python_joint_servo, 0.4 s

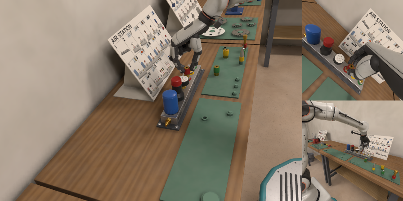R joints 14 8 94 7 55 -50, 664 -72 92, -1 1 -100, 98 20 -1, 17, tips 21 47 177, 34 85 179, 9 85 178, -14 61 79, -31 59 72. Torso joints 249. Base. Camera 396 801 598, 38 -72 -58, -92 -37 -13
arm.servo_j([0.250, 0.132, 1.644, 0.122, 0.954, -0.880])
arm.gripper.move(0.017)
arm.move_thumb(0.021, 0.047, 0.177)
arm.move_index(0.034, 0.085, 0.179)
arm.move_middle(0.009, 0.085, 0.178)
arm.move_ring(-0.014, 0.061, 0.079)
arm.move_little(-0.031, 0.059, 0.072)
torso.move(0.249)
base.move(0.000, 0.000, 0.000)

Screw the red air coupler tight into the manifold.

arm.servo_j([0.135, 0.070, 1.720, -0.292, 0.829, -0.083])
arm.gripper.move(0.002)
arm.move_thumb(0.023, 0.057, 0.174)
arm.move_index(0.033, 0.079, 0.177)
arm.move_middle(0.009, 0.082, 0.177)
arm.move_ring(-0.015, 0.062, 0.079)
arm.move_little(-0.030, 0.060, 0.072)
